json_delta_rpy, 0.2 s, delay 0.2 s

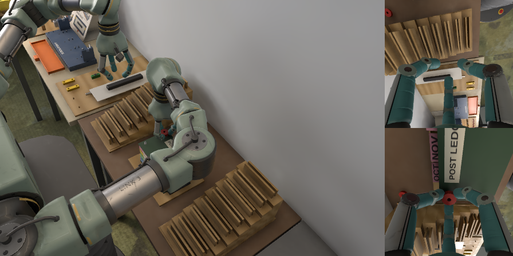R 500 50 108, 0 0 -100, -88 48 0, 19, tips 0 -17 145, 16 8 145, -15 9 145. L 447 256 234, 0 0 -100, -94 -33 0, 36, tips 0 26 146, 23 -13 146, -22 -13 147. Base. Camera 137 -542 870, 43 53 -73, 81 -58 5

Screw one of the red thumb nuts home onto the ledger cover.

{"right": {"position": {"x": 0.0, "y": -0.3, "z": 0.0}, "rotation": {"roll": -0.1, "pitch": 0.0, "yaw": -25.3}, "grip": 0.03}}
